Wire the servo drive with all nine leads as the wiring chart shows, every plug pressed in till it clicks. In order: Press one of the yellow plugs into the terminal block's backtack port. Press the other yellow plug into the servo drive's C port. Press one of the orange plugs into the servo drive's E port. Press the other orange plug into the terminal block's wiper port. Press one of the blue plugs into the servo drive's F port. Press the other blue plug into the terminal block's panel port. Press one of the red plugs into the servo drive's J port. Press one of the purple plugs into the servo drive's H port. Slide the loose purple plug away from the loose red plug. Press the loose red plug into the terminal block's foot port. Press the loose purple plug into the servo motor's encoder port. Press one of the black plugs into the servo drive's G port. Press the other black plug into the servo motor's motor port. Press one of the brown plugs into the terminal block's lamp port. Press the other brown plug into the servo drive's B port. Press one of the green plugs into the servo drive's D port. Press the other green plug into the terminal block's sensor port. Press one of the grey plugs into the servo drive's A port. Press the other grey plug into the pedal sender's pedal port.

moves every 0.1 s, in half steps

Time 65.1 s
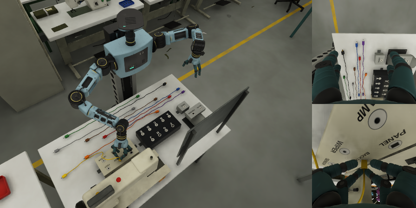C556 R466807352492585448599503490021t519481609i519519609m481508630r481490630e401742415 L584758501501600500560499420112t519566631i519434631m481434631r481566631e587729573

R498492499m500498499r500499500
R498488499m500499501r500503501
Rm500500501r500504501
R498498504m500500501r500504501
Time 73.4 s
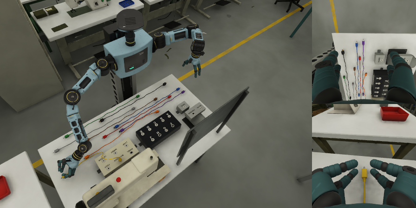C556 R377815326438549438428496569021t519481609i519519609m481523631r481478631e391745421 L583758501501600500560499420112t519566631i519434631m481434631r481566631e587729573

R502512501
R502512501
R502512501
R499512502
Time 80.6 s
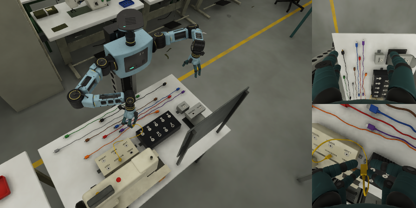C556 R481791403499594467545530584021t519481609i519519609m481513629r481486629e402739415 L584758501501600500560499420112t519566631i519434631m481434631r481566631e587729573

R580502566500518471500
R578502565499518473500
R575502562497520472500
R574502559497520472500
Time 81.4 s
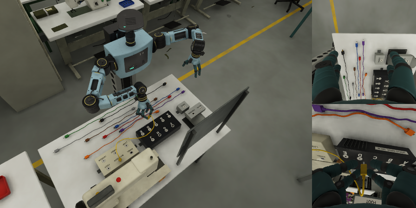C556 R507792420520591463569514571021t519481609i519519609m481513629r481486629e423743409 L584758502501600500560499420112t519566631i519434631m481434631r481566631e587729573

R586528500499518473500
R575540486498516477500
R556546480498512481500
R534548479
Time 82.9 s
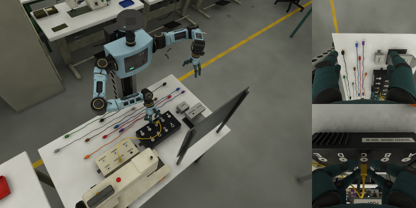C556 R521803415528587460577504564021t519481609i519519609m481513629r481486629e432750410 L584758501501600500560499420112t519566631i519434631m481434631r481566631e587729573

hold
hold
R497504501495500496500
R497508501488500492500
R497510501485500489500
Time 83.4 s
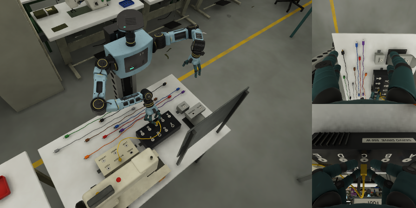C556 R521804415530586458577505564021t519481609i519519609m481513629r481486629e431751410 L584758501501600500560499420112t519566631i519434631m481434631r481566631e587729573

R497508501485500489500
R496506503488500492500
R497504501494500495500
hold
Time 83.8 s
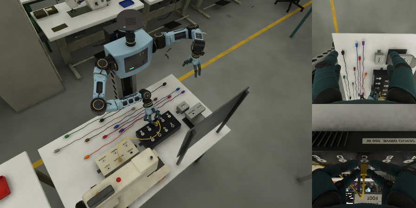C556 R521805415534581452577505563021t519481609i519519609m481513629r481486629e431752411 L584758502501600500560499420112t519566631i519434631m481434631r481566631e587729573

R499500502
hold
hold
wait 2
R497498501504500502500
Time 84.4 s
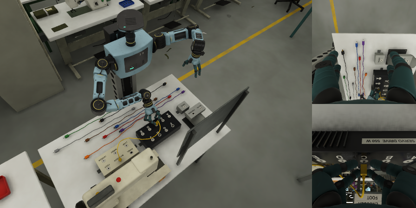C556 R521805415534581452577505563021t519481609i519519609m481513629r481486629e431753411 L584758501501600500560499420112t519566631i519434631m481434631r481566631e587729573

R498496504506500501500
hold
hold
hold
hold
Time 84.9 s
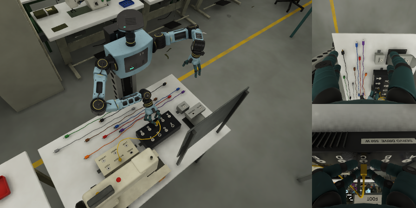C556 R521805416534582454577504563021t519481609i519519609m481513629r481486629e430752411 L584758501501600500560499420112t519566631i519434631m481434631r481566631e587729573

R497500501
R496504503
R496508503
R497510501
R497512501
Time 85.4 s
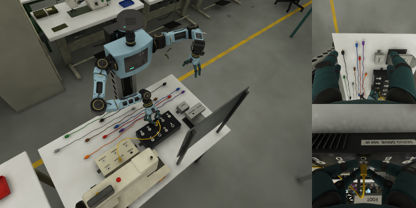C556 R521806416534582454577504563021t519481609i519519609m481513629r481486629e430753411 L584758502501600500560499420112t519566631i519434631m481434631r481566631e587729573

R497512501
hold
hold
hold
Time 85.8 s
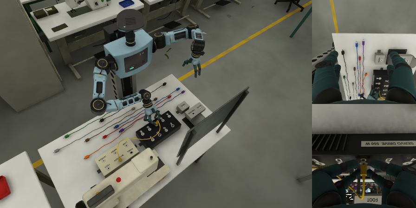C556 R521807416534582454577504563021t519481609i519519609m481512628r481486629e430753411 L584758502501600500560499420112t519566631i519434631m481434631r481566631e587729573

R498506499
R498508499
hold
R497508501
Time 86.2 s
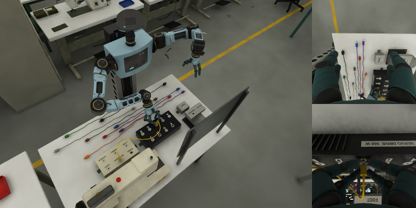C556 R521807416534582454577504563021t519481609i519519609m481512628r481486629e430753411 L584758502501600500560499420112t519566631i519434631m481434631r481566631e587729573

R497508501
hold
hold
R498510499
hold
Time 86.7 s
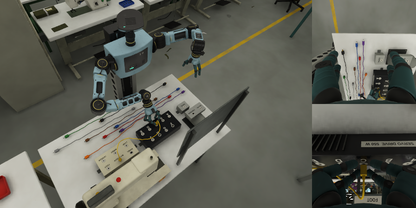C556 R521807416534582454577504563021t519481609i519519609m481512628r481486629e430754411 L584758502501600500560499420112t519566631i519434631m481434631r481566631e587729573

hold
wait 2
R497510501
hold
R497512501
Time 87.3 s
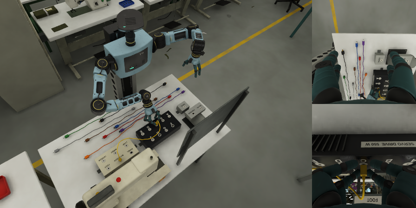C556 R521807416534582454577504563021t519481609i519519609m481512628r481486629e430754411 L584758502501600500560499420112t519566631i519434631m481434631r481566631e587729573

hold
R498512499
hold
hold
R498512499
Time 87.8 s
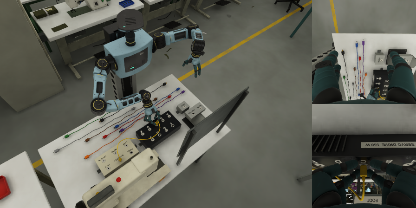C556 R521808416534582453577504563021t519481609i519519609m481512628r481486629e430754411 L584758502501600500560499420112t519566631i519434631m481434631r481566631e587729573

hold
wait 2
R498512499
hold
hold
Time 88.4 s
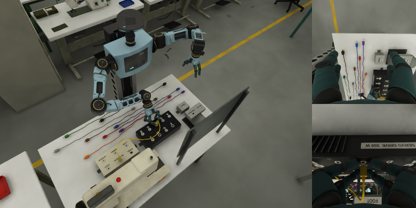C556 R521808416534582454577504563021t519481609i519519609m481512628r481486629e430754411 L584758502501600500560499420112t519566631i519434631m481434631r481566631e587729573

R498510499
hold
hold
R497508501
hold
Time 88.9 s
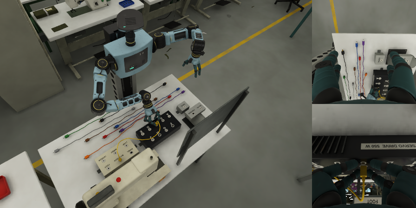C556 R521809416534582454577504563021t519481609i519519609m481512628r481486629e430754411 L584758502501600500560499420112t519566631i519434631m481434631r481566631e587729573

hold
R498504499
R498502499
R498498499
R497494501
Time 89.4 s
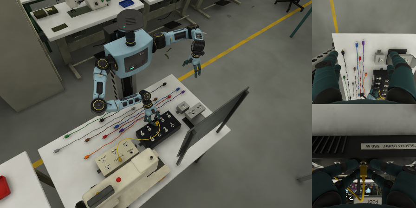C556 R521808416534582454577504563021t519481609i519519609m481512628r481486629e430754411 L584758502501600500560499420112t519566631i519434631m481434631r481566631e587729573

R497492501
R497490501
R497490501
R497492501500500500500
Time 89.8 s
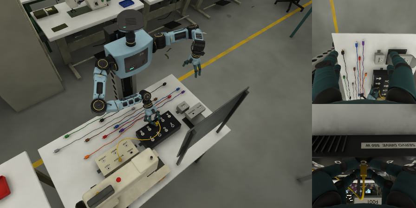C556 R521808416534582454577504563021t519481609i519519609m481513629r481486629e430754411 L584758501501600500560499420112t519566631i519434631m481434631r481566631e587730573

R497494501
R497498501
hold
hold
Rm500504499r500496499
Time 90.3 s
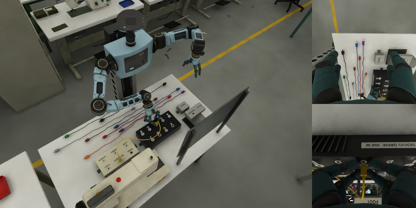C556 R521808416533583455577504563021t519481609i519519609m481513629r481486629e430754411 L584758501501600500560499420112t519566631i519434631m481434631r481566631e587729573

Rm500507498r500492499
Rr500493498
Rm500509499r500491499
Rm500506502r500496501
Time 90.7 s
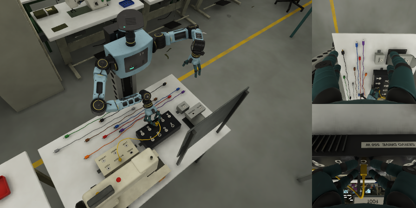C556 R521808416534582454577504563021t519481609i519519609m481520627r481478628e430754411 L584758502501600500560499420112t519566631i519434631m481434631r481566631e587729573

Rm500503503r500499503
Rm500499503
Rm500499502
hold
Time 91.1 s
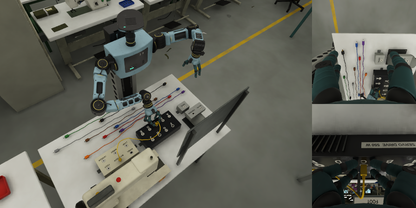C556 R521808416534582454577504563021t519481609i519519609m481523630r481477630e430754411 L584758501501600500560499420112t519566631i519434631m481434631r481566631e587729573

Rm500500501
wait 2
R489490515
R479480530
R468470545
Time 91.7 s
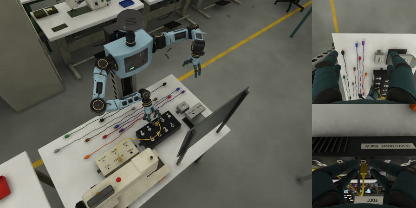C556 R519806419534582454577503563021t519481609i519519609m481522631r481477631e430754411 L584758501501600500560499420112t519566631i519434631m481434631r481566631e587729573

R462468548503502499500
R465474546512510499500
R474484541522516495500
R482492534528522493500
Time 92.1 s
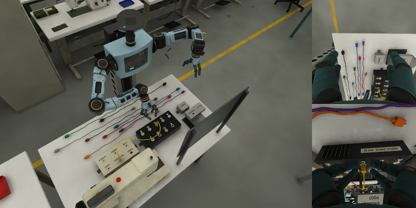C556 R514802425533584457580499560021t519481609i519519609m481522631r481477631e428753411 L584758502501600500560499420112t519566631i519434631m481434631r481566631e587729573

R487494532530524492500
R493494530532524493500
R495494531533524491500e495502502
R499494530533524491500
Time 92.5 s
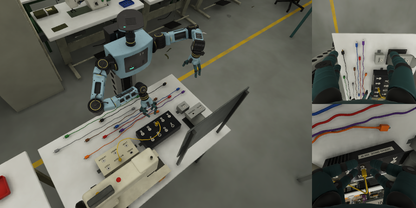C556 R513801431532590470588484545021t519481609i519519609m481522631r481477631e427754411 L584758501501600500560499420112t519566631i519434631m481434631r481566631e587729573

R502496529533524491500
R503496528533524491500
R506496525533524491500
R507496523533524491500
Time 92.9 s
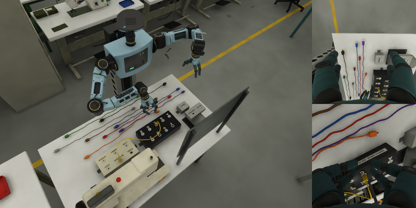C556 R514801436533593483592472529021t519481609i519519609m481522631r481477631e426756412 L584758501501600500560499420112t519566631i519434631m481434631r481566631e587729573

R510494522533524491500
R510496522533524491500
R510496522533524491500
R510496522533524491500
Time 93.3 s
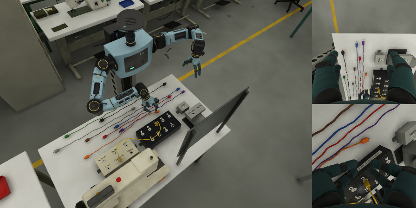C556 R516800440536593495593464509021t519481609i519519609m481522631r481477631e425758412 L584758501501600500560499420112t519566631i519434631m481434631r481566631e587729573

R510498520533524491500
R511498518531524490500
R509498518531524490500
R508496515531524490500
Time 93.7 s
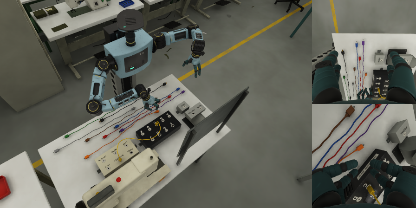C556 R518800443541591507591460490021t519481609i519519609m481522631r481477631e423760413 L584758501501600500560499420112t519566631i519434631m481434631r481566631e587729573

R507496514533524491500
R506498511533524491500
R505502513533524491500
R505504513533524491500
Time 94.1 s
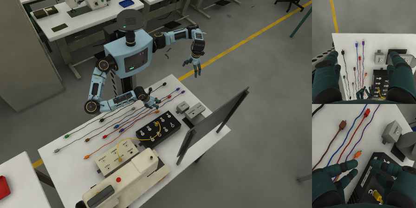C556 R520800445547587517586459469021t519481609i519519609m481522631r481477631e420762414 L584758501501600500560499420112t519566631i519434631m481434631r481566631e587729573

R504506511533524491500
R504508511531524490500
R504512511531524490500
R505514509531524490500
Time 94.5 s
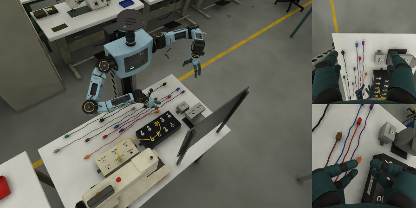C556 R521801447554580526578462451021t519481609i519519609m481522631r481477631e416765416 L584758501501600500560499420112t519566631i519434631m481434631r481566631e587729573

R506516507533524491500
R506516507533524491500
R503518508533524491500
R503520508533524491500
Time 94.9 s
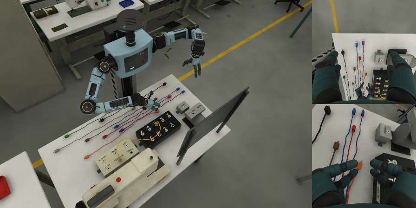C556 R522804449562572532569470434021t519481609i519519609m481522631r481477631e412768419 L584758501501600500560499420112t519566631i519434631m481434631r481566631e587729573

R503522508531524490500
R504522506531524490500
R504524506531524490500e477510516
R502526505533524491500
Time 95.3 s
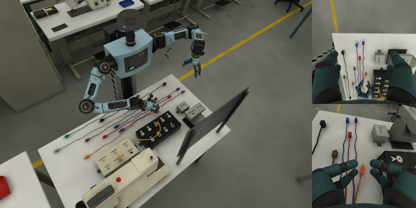C556 R523808450570562535557480421021t519481609i519519609m481522631r481477631e408770422 L584758501501600500560499420112t519566631i519434631m481434631r481566631e587729573

R502526505533524491500
R503526504530524492500
R504524502526522492500
R504520502522518495500
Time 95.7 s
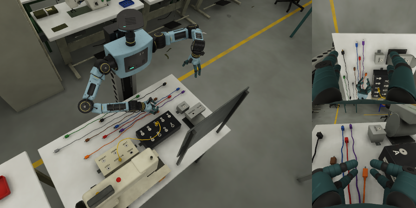C556 R524812450577553535546492411021t519481609i519519609m481522631r481477631e405772425 L584758501501600500560499420112t519566631i519434631m481434631r481566631e587729573

R502516501518512495500
R501508503511508496500
R499504502
hold
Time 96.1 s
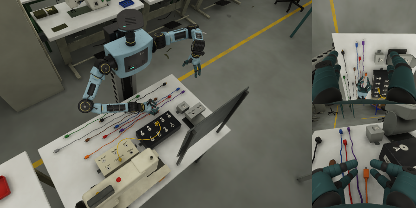C556 R525814450580549535541497409021t519481609i519519609m481522631r481477631e404774426 L584758501501600500560499420112t519566631i519434631m481434631r481566631e587729573

hold
hold
Rm500497500r500503500
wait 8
R500500500
R501504498496500498500
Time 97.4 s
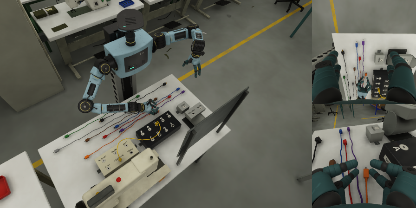C556 R525814450580549535541497409021t519481609i519519609m481520631r481480631e404774426 L584758501501600500560499420112t519566631i519434631m481434631r481566631e587729573

R504508497495500497500
R504512497493500497500
R502512496
R501512498495500497500
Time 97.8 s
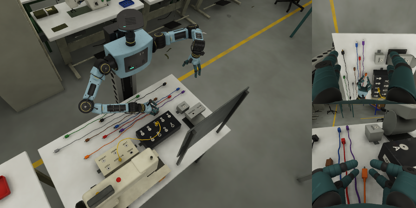C556 R526816449581549533541493409021t519481609i519519609m481520631r481480631e404775427 L584758501501600500560499420112t519566631i519434631m481434631r481566631e587729573

R499512497
R498514499
R498514499
R497514501
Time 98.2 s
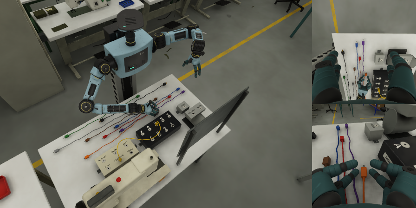C556 R526818449581549532541492409021t519481609i519519609m481520631r481480631e405776427 L584758501501600500560499420112t519566631i519434631m481434631r481566631e587729573

R499514502
R499514502
R499514502
hold
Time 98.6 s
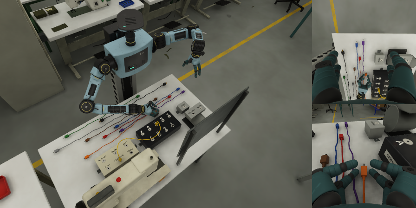C556 R526820449581549532541492409021t519481609i519519609m481520631r481480631e405776427 L584758501501600500560499420112t519566631i519434631m481434631r481566631e587729573

hold
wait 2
R499500502
R499502502
R499504502
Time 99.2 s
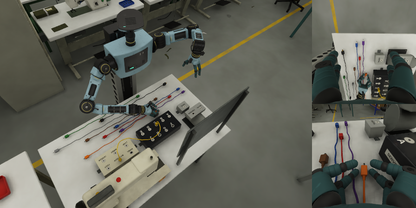C556 R526821449581549532541492409021t519481609i519519609m481520631r481480631e405777428 L584758501501600500560499420112t519566631i519434631m481434631r481566631e587729573

R497506501
R497506501
R497498501r500500501
hold
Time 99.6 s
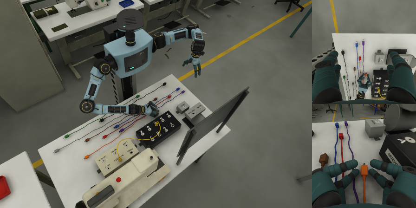C556 R526821449581549532541492409021t519481609i519519609m481520631r481481631e405777428 L583758502501600500560499420112t519566631i519434631m481434631r481566631e587729573

Rr500500502
R500500500r500499502
Rr500499501
Rr500499500
Rm500491500r500498499
